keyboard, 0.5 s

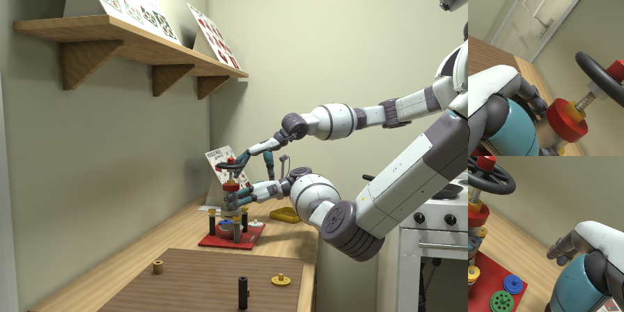R 78 261 1480, -17 98 3, -97 -17 15, 119, tips 21 -14 152, 30 130 154, 6 130 154. L -5 306 1315, -86 34 38, 40 0 92, 42, tips 20 -25 153, 30 -87 155, 5 -87 154. Base. Camera 457, 0 12 99, 100 1 0

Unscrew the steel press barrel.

L> a1 f6 x14 thumb -4 26 9 index 0 -16 5 middle -1 -9 2
